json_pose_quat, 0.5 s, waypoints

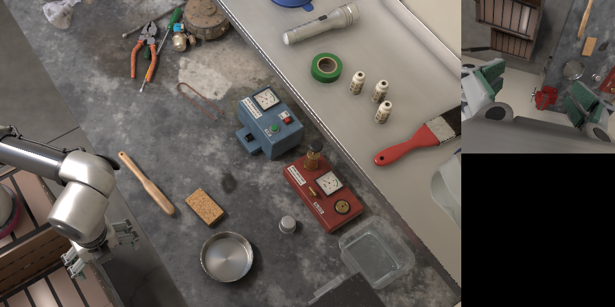R -203 -320 448, 0 -1 -100, -1 -100 1, 112. Camera -640 -343 1607, 38 -25 -89, -54 -84 1
{"arm": {"position": [-0.203, -0.320, 0.448], "rotation": [0.003, 1.000, -0.005, 0.000], "gripper": 0.112}}

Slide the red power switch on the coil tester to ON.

{"arm": {"position": [-0.192, -0.357, 0.433], "rotation": [0.020, 0.998, -0.051, 0.022], "gripper": 0.066}}
